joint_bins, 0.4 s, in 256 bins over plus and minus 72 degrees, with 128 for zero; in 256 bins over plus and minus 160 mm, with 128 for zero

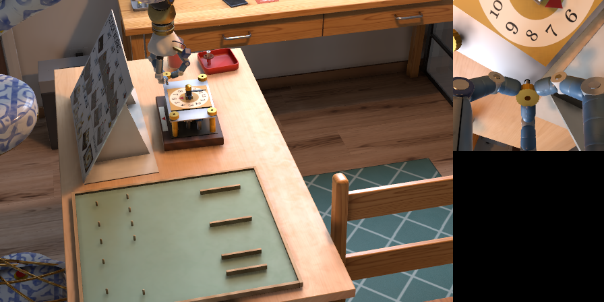R joints 11 57 44 83 -44 57 -139, 580 152 101, 0 0 -100, -100 -6 0, 19, tips 0 -18 132, 15 8 132, -15 8 132. Torso joints 584. Base. Camera 420 -1661 1183, 14 79 -59, 98 -19 -2

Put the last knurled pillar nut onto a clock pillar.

128 129 127 128 127 127 128 7 128 128 128 128 128 128 128 128 128 128 128 128 128
